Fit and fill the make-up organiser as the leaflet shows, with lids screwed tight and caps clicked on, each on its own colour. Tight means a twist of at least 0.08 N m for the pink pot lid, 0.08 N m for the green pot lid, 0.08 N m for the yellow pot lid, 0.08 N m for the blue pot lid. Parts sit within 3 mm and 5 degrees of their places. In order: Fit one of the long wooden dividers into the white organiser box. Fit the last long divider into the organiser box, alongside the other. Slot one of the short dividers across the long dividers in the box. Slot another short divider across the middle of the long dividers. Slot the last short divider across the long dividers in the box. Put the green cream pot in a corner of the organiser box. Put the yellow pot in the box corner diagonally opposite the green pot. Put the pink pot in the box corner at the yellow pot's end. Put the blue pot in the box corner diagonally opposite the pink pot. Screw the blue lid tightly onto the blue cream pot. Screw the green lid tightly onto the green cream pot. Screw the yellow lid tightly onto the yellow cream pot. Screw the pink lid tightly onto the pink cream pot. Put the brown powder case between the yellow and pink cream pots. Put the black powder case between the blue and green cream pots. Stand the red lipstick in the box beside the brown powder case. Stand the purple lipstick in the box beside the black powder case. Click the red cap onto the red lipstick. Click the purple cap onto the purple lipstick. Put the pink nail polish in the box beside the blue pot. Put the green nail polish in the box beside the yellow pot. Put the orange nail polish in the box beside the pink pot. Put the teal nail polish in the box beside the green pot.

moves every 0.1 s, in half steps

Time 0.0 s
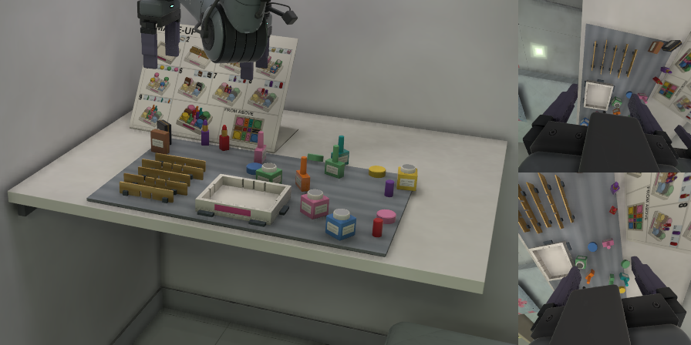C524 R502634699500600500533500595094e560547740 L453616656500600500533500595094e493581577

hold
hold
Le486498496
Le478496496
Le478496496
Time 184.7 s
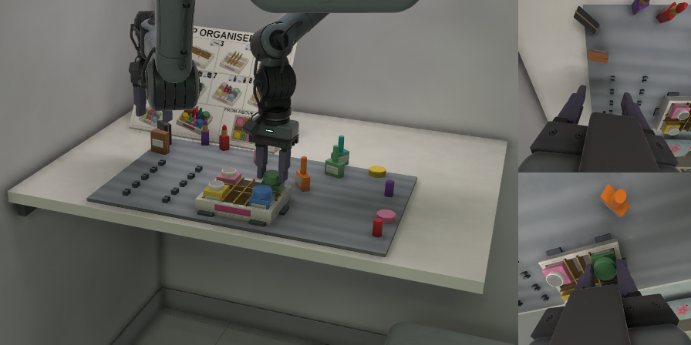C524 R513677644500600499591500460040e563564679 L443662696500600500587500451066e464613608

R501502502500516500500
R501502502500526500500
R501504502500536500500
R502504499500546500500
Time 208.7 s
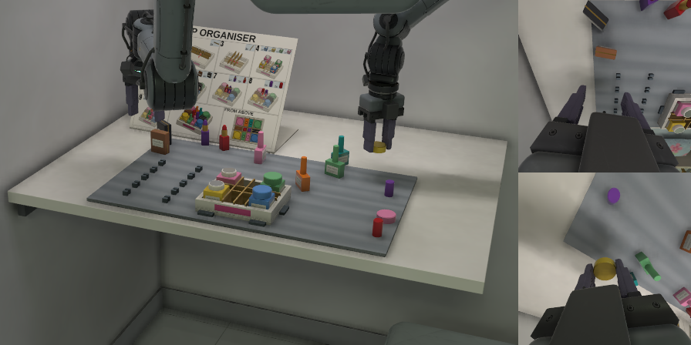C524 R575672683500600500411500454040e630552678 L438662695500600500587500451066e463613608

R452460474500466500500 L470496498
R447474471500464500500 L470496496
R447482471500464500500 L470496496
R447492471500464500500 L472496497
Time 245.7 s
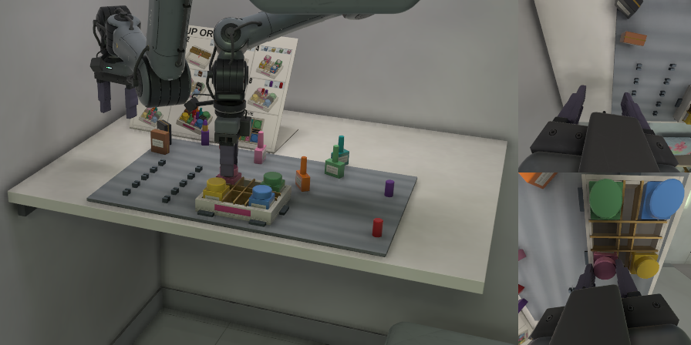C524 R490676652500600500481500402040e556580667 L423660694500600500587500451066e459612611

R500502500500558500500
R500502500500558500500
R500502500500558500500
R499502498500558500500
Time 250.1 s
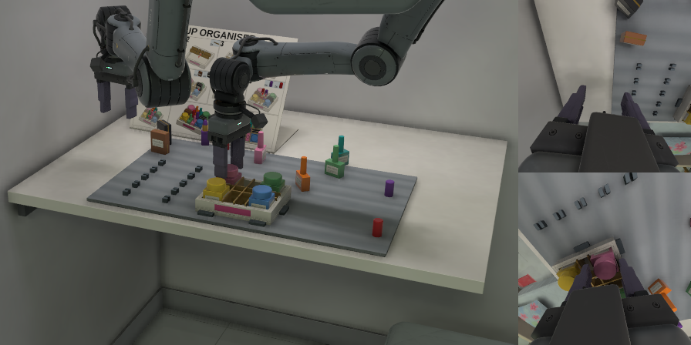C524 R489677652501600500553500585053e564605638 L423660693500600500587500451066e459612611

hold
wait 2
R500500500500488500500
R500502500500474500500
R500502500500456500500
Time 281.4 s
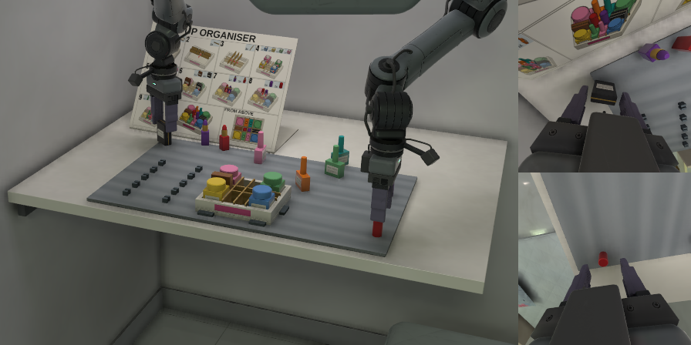C524 R567678608501600500532500595056e618586665 L446679726500600500557500418060e454569664

hold
L500500500500500500460
L500500500500500500460
L500500500500500500460
hold
L500500500500500500460
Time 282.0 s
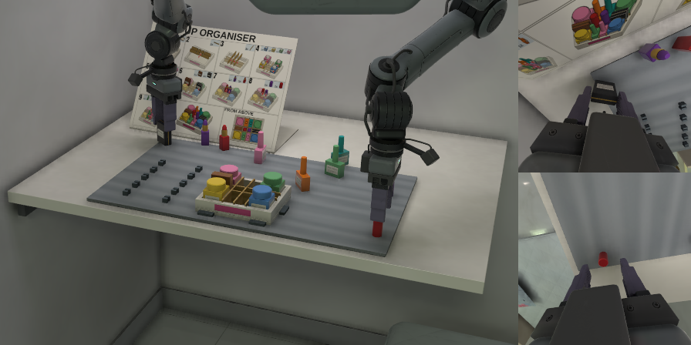C524 R567678608501600500532499595056e618586665 L446679727500600500557500418048e454569664

L500500500500500500460
L500500500500500500490
L500500500500500500490
L500500500500500500490
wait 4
L500492500
L498482501
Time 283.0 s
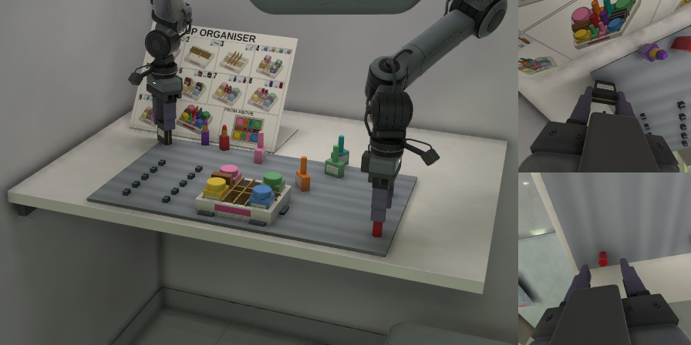C524 R567678608501600500532500595056e618586665 L446678727500600500557500418043e452568664

L498464501
L499446498
L501428498
L506422492
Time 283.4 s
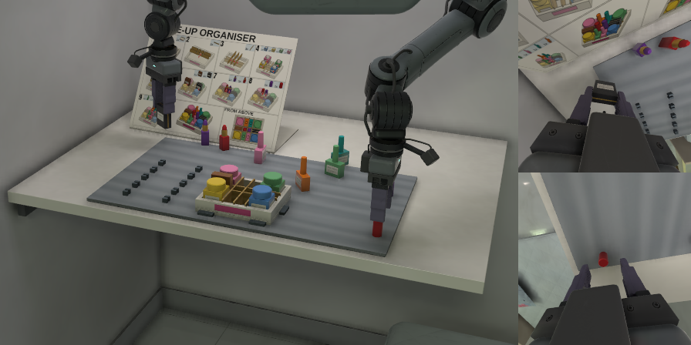C524 R567678608501600500532500595056e618586665 L446665726500600500557500418043e439558664

L519434472498494501500e437446488
L534454450498490501500
L545478434499488498500
L549494429499486498500
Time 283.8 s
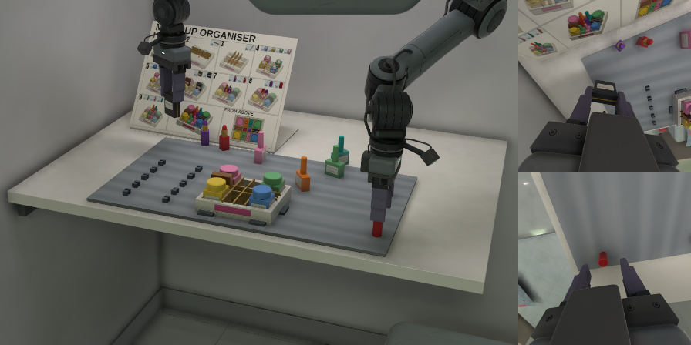C524 R567678608501600500532500595056e618586665 L453657715500600500564500423043e425550659

L551500427499486498500
L551500428500486500500
L552500430498486501500
L552502430498488499500e491506490
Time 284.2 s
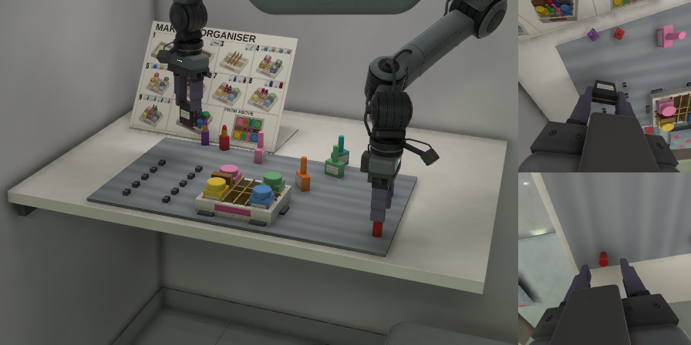C524 R567678608501600500532500595056e618586665 L465657699500600500572500430043e419552655

L552500430499488498500
L550500431500486500500
L549500429498486501500
L551500428500486500500
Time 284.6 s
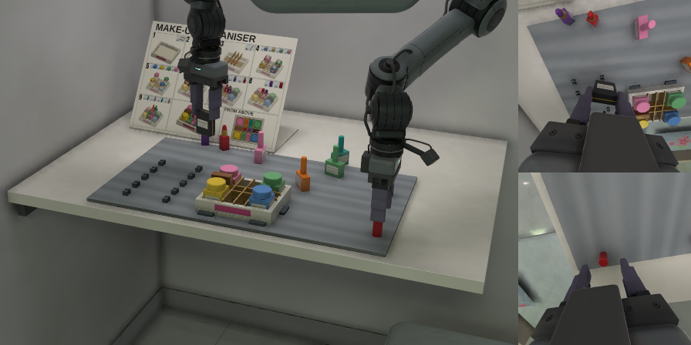C524 R567678608501600500532500595056e618586665 L476657684500600500578500438043e418555653

L551500427500486500500e509516502
L551500427500486500500
L549500429500486500500
L552500430498486501500
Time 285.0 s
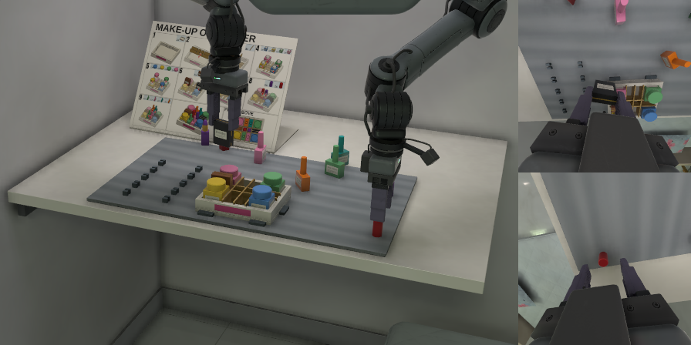C524 R567678608501600500532500595056e618586665 L487657668500600500585501447043e420559653

L551500428498486499500e530518513
L551500428499486498500e537502523
L549500429500486500500
L549500429500486500500e555508527
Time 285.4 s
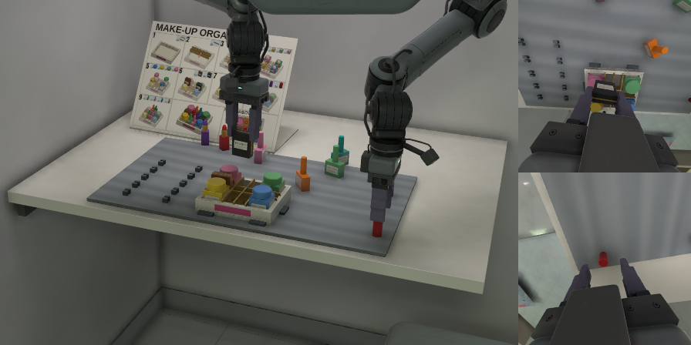C524 R567678608501600500532500595056e618586665 L497657654500600500589500455043e428562657

L551500427500486500500e562504531
L548500429498488501500
L544508439498488501500
L538518449500490500500
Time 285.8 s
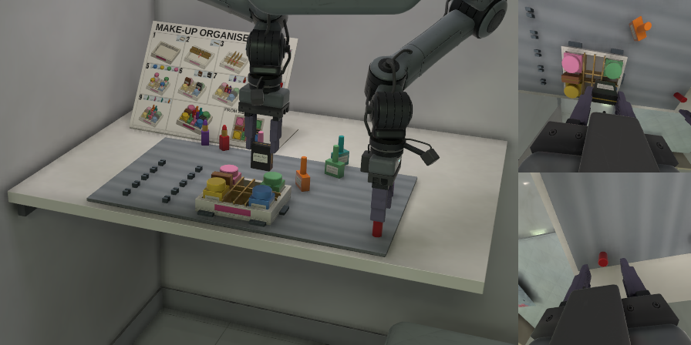C524 R567678608501600500532500595056e618586665 L508658638500600500594500465043e441566661

L523530469500494500500
L507538488
L499532498e500512492
L500520500
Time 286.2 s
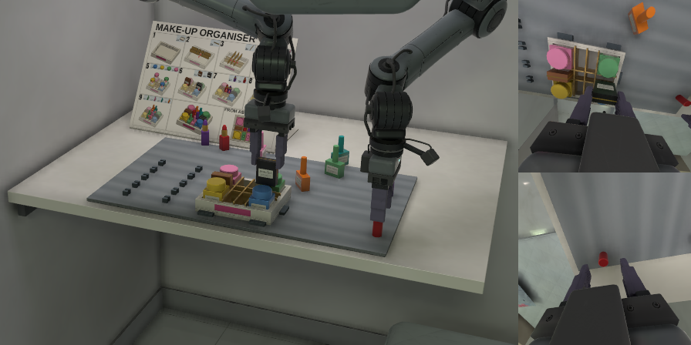C524 R567678608501600500532500595056e618586665 L510665635500600500594500467043e445572660

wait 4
L500500500
hold
hold
L500502500
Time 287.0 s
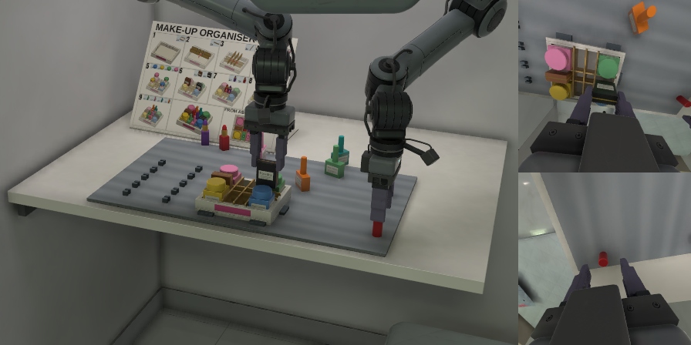C524 R567678608501600500532499595056e618586665 L510666635500600499594500467043e445572659

L500504500500498500500
L500506500
L501508502
L501510502
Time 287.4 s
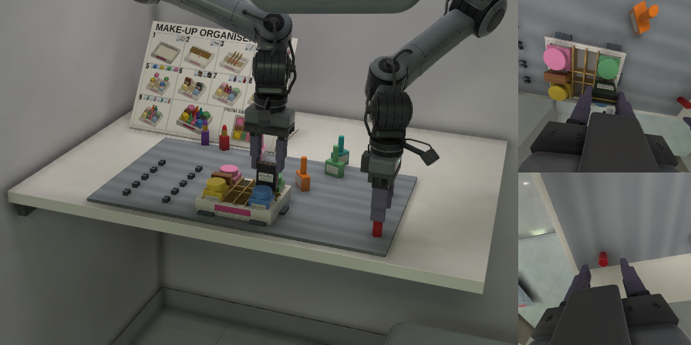C524 R567678608501600500532499595056e618586665 L510667635500600499595500468043e445573659

L500510500
L499510498
L500510500
L500510500
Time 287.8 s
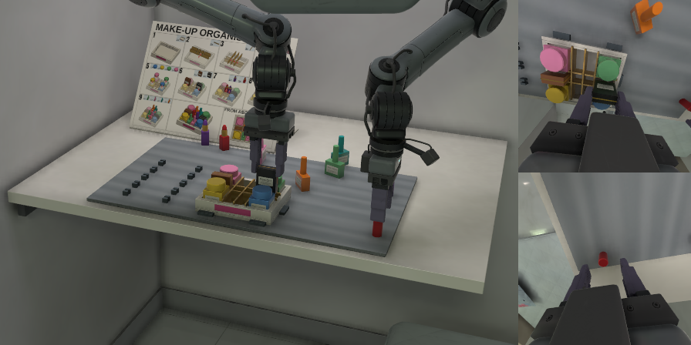C524 R567678608501600500532500595056e618586665 L510669635500600499595500468043e445574658

L500510500
L500512500
L500510500
L500510500
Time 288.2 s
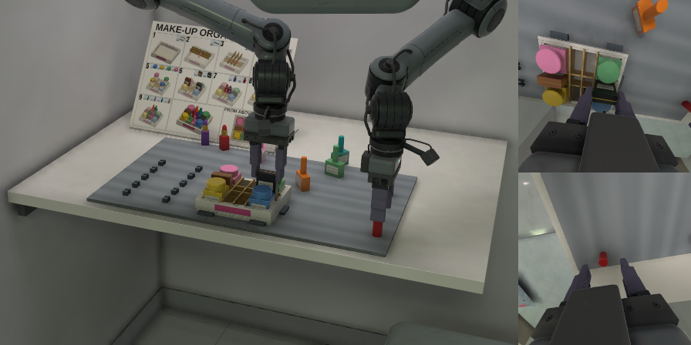C524 R567678608501600500532499595056e618586665 L510672635500600499595500468043e445575657

L500512500
L500512500
L500510500
L500510500
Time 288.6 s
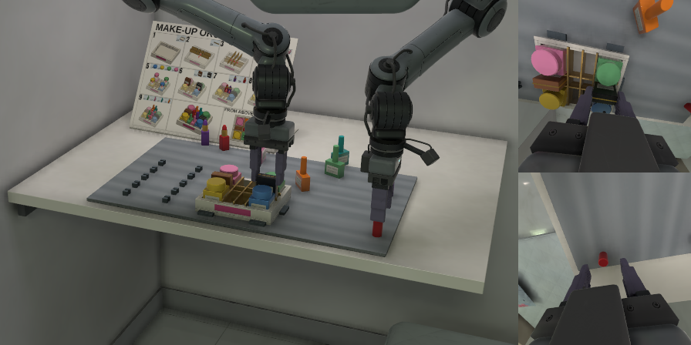C524 R567678608501600500532499595056e618586665 L510674635500600500595500468043e445576657

L500512500
L500512500e493516487
L500510500
L499510498e493514487
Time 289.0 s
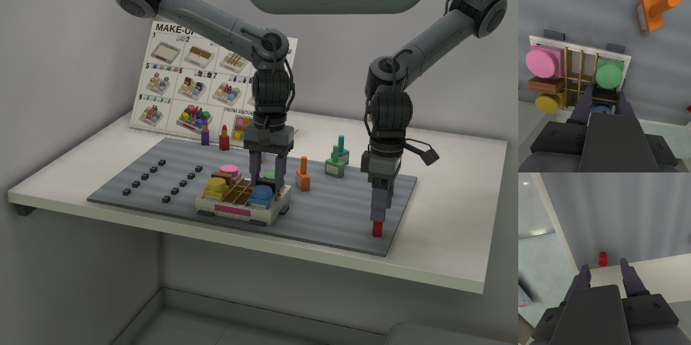C524 R567678608501600500532500595056e618586665 L510677635500600499595500468043e444579655

L500508500
L500506500
L500500500
hold
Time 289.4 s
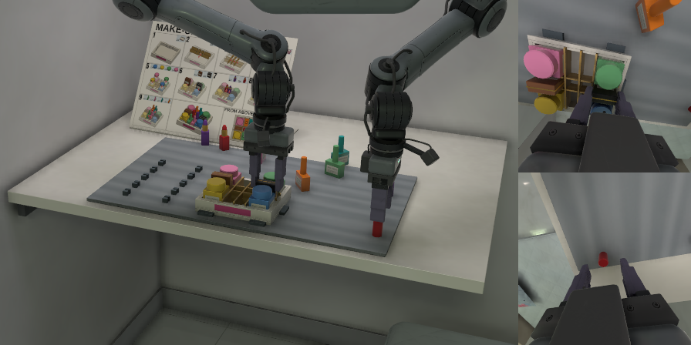C524 R567678608501600500532499595056e618586665 L510677635500600499595500468043e444580654

hold
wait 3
L500500500500500500514
L500500500500500500512
hold
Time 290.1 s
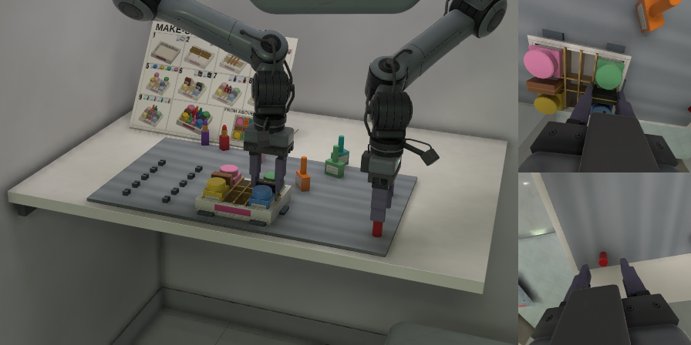C524 R567678608501600500532499595056e618586665 L510677635500600500595500468043e444580654

hold
hold
hold
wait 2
L500490500
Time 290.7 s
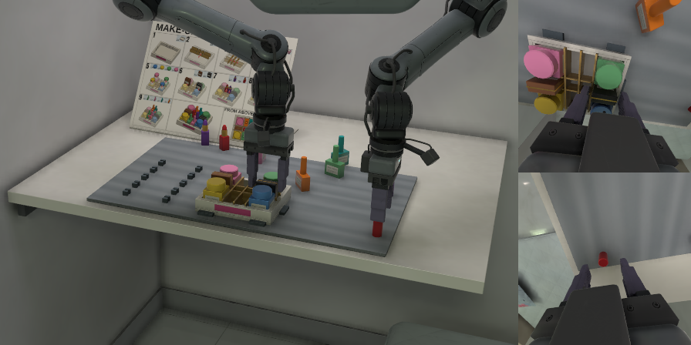C524 R567678608501600500532499595056e618586665 L510677635500600500595500468055e444580654

L501478502500498500500
L498464507500496500500
L496452516500494500500
L488458540500488500500
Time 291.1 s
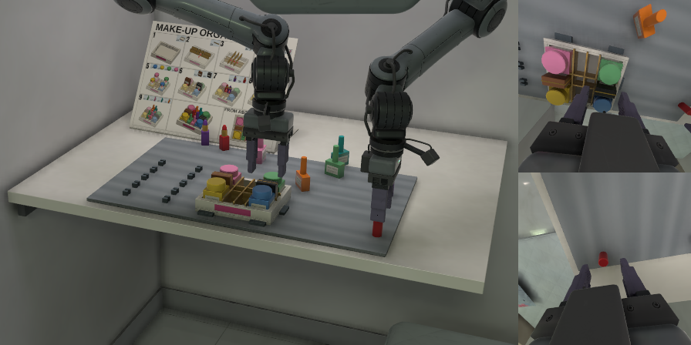C524 R567678608501600500532500595056e618586665 L510670636500600500595500470055e442577655

L480472565500480500500e476466512
L475484577500476500500
L475492579500476500500
L473498578500476500500
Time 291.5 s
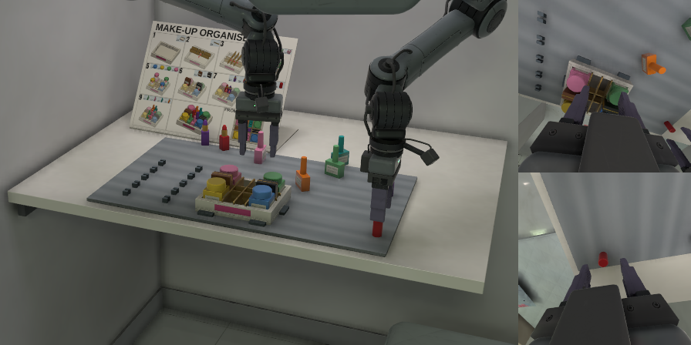C524 R567678608501600500532500595056e618586665 L504665654500600500599500489055e436570657

L473500578500476500500
L473500579500476500500e488480503
L475500579500476500500
L476500581502476499500
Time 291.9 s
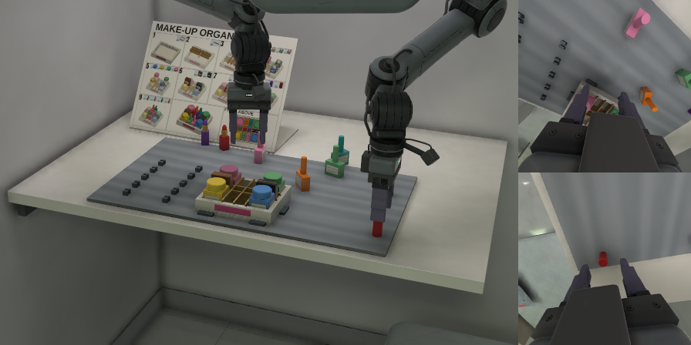C524 R567678608501600500532499595056e618586665 L499665669500600499600500505055e433567657

L475500579502476499500
L475500579500476500500
L475500579500476500500e511488511
L476500581500476500500
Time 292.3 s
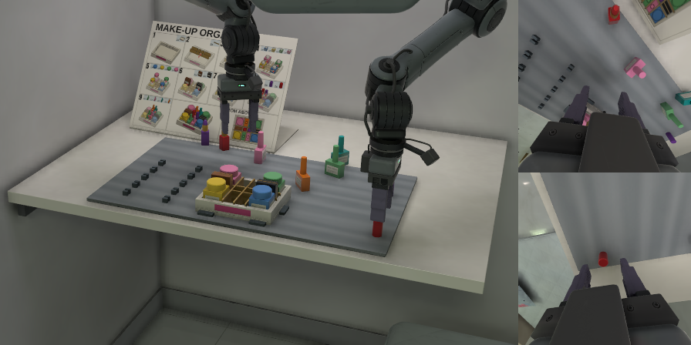C524 R567678608501600500532499595056e618586665 L493666689500600499597500526055e434565659

L476500581502476499500
L475502577501476502500
L473504578501476502500
L477502578502476499500
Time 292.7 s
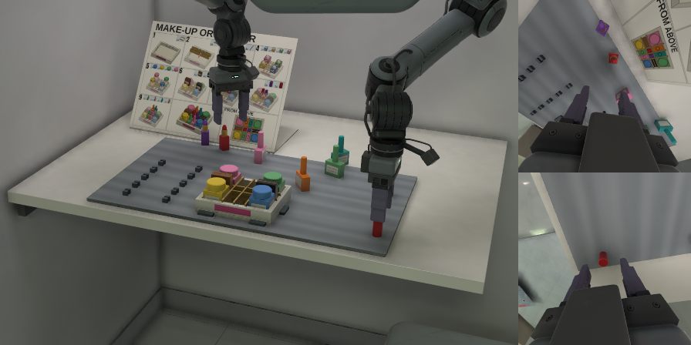C524 R567678608501600500532499595056e618586665 L487666706500600500590500543055e439564661

L478504572502478499500
L482512557500484500500
L488518542500490500500
L494520524
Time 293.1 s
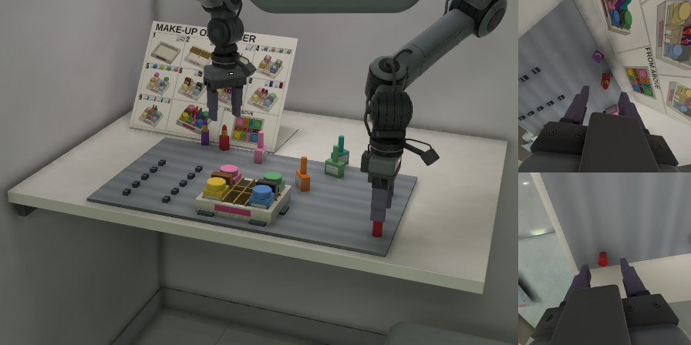C524 R567678608501600500532499595056e618586665 L484669718500600499585500552055e448565664

L496518509
L497510503
hold
hold
hold
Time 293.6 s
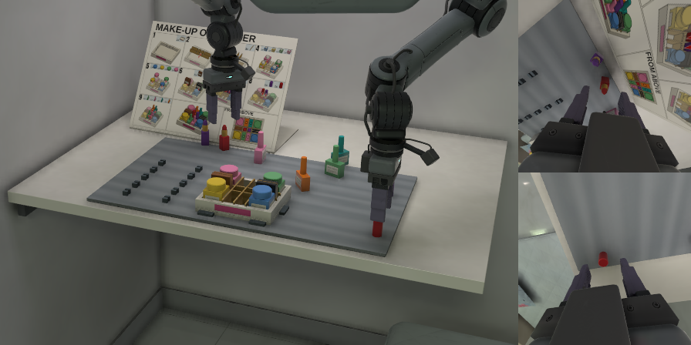C524 R567678608501600500532499595056e618586665 L484671718500600500585500552055e450566664

L500500500500498500500
hold
hold
hold
L500504500
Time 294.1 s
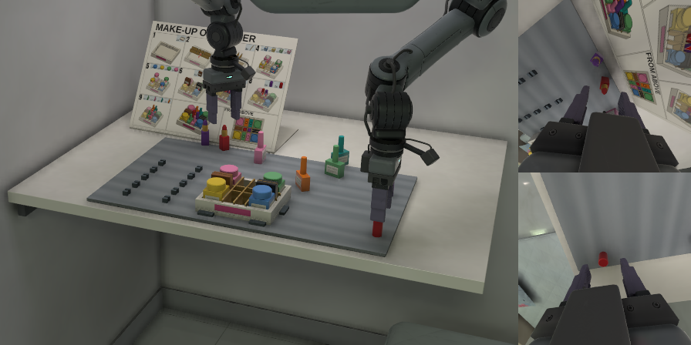C524 R567678608501600500532499595056e618586665 L484671718500600500585500553055e450566664

L500506500500502500500
L501510498
L502510499500502500500e505498503
L502512499
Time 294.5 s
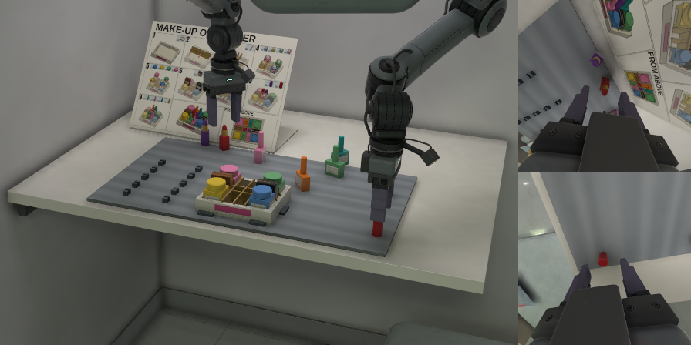C524 R567678608501600500532499595056e618586665 L484673718500600500585500552055e451566664

L502510499500502500500
L501510498
L500510500
L501512502
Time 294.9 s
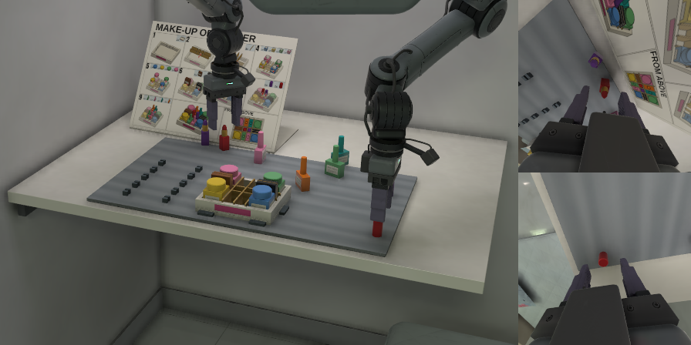C524 R567678608501600500532500595056e618586665 L484675718500600500586500551055e452567664

L500512500
L499512498
L499510498
L500510500
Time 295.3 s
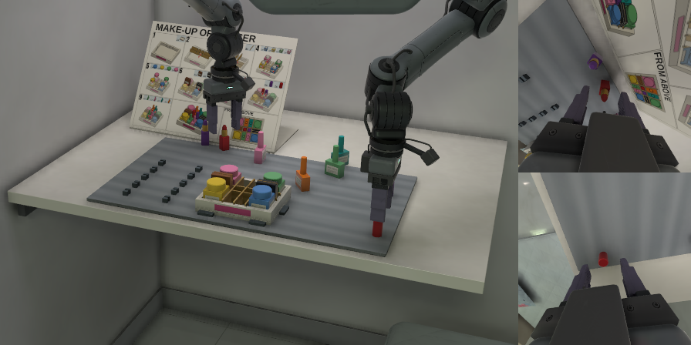C524 R567678608501600500532500595056e618586665 L484677718500600500586500551055e454569664

L501510502
L500510500
L500508500
hold
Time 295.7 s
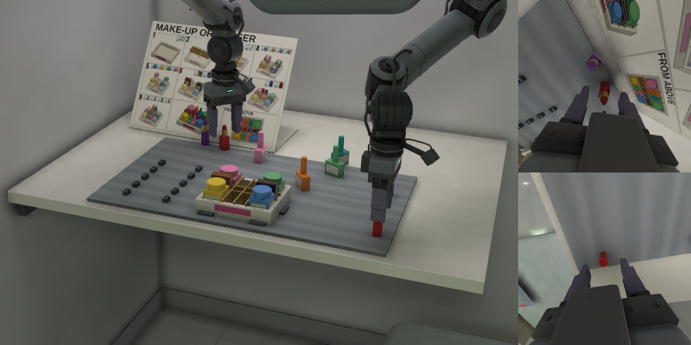C524 R567678608501600500532499595056e618586665 L484680718500600500586500551055e456570663

hold
hold
L500500500500500500494
hold
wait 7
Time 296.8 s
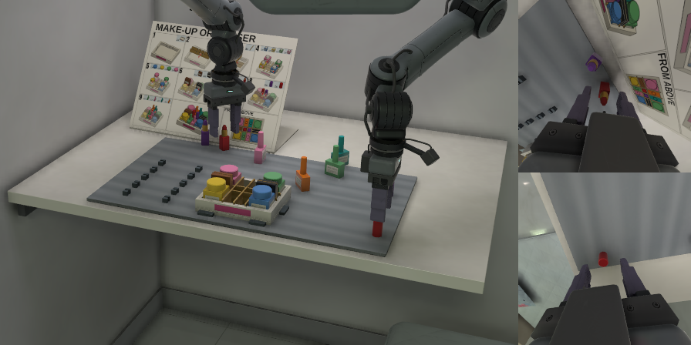C524 R567678608501600500532499595056e618586665 L484680718500600500586500551049e456570663

L500500500500500500494
hold
L500500500500500500494
hold
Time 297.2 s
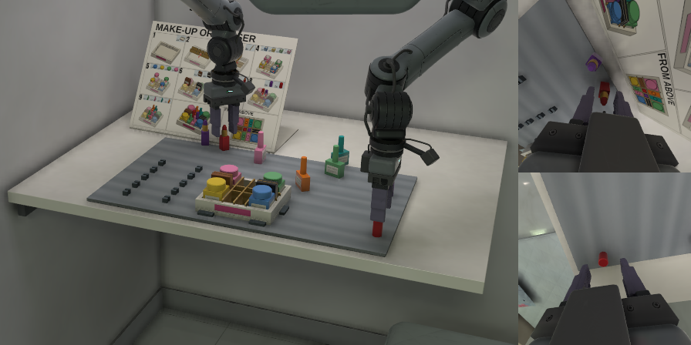C524 R567678608501600500532499595056e618586665 L484680718500600500586500551037e456570663

L500500500500500500494
hold
L500500500500500500494
hold
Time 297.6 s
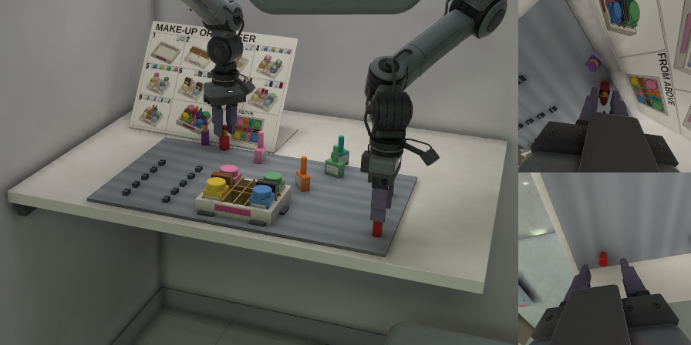C524 R567678608501600500532499595056e618586665 L484680718500600500586500551025e456570663

L500500500500500500494
hold
L500500500500500500494
hold
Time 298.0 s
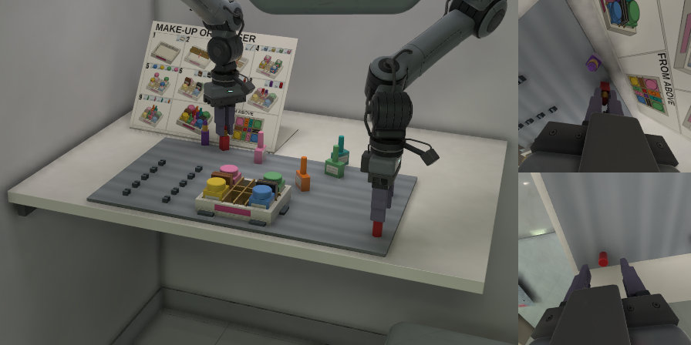C524 R567678608501600500532499595056e618586665 L484680718500600500586500551014e456570663

L500500500500500500495
hold
hold
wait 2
L500490500500502500500
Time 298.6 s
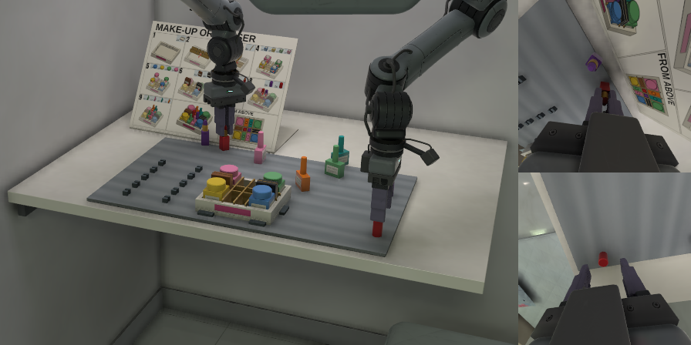C524 R567678608501600500532499595056e618586665 L484680718500600500586500551013e456570663

L498476501500504500500
L498456501500508500500
L498442494500512500500
L501438481500522500500
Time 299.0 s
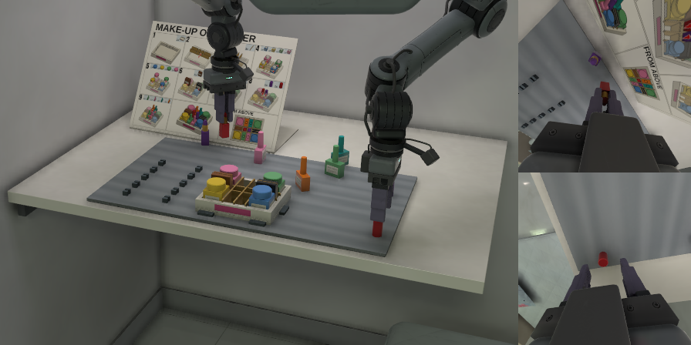C524 R567678608501600500532499595056e618586665 L484669717500600500590500544013e449565664

L504444468500532500500e451460501
L506454461500536500500
L506464459498536501500
L505478457498536501500
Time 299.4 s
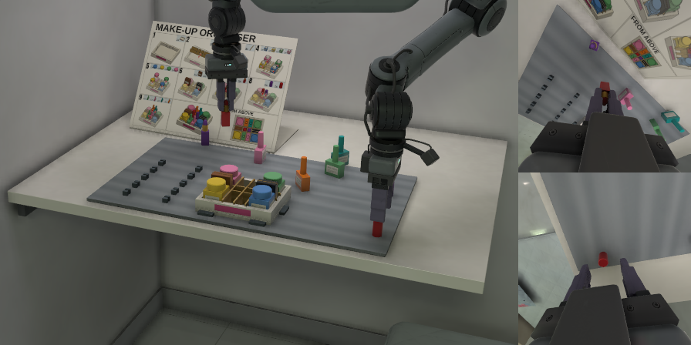C524 R567678608501600500532500595056e618585665 L485660709500600500598500518013e439558664

L508486459498536501500
L508494459498536501500
L506498459500536500500
L506500459499536498500
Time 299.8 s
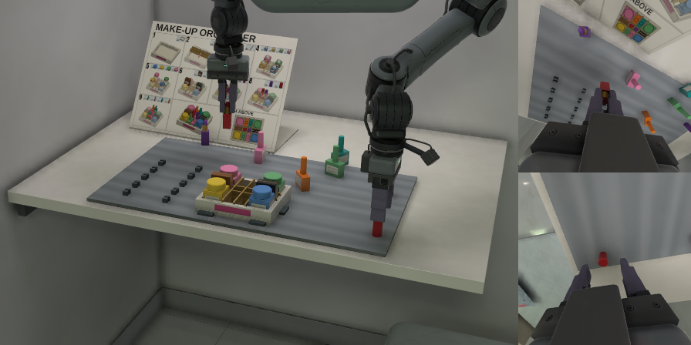C524 R567678608501600500532499595056e618585665 L486658701500600500600500494013e434556662

L505500457499534498500
L508500459500534500500e487490499
L508500459500536500500
L506500459500536500500
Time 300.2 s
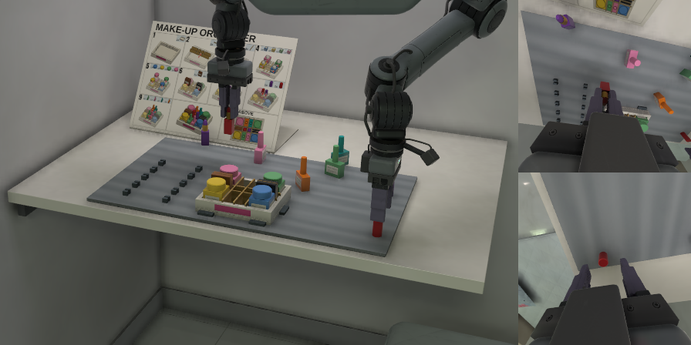C524 R567678608501600500532500595056e618586665 L488658691500600500593500464013e431555661

L506500459498536501500
L506500459498536501500
L506500459500536500500
L506500459500536500500
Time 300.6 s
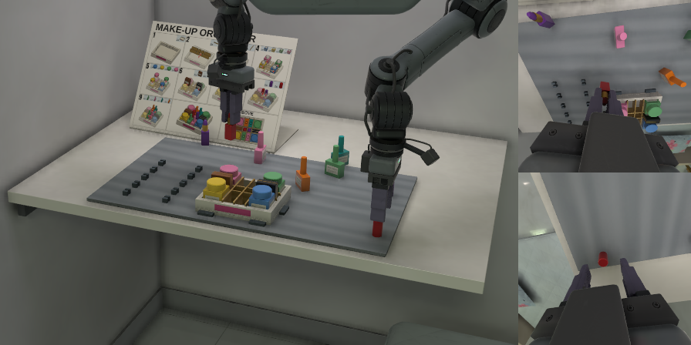C524 R567678608501600500532500595056e618586665 L489659683500600500582500443013e429554660

L506500459500536500500
L508500459500536500500
L508500459500536500500e501492502
L506500459500536500500
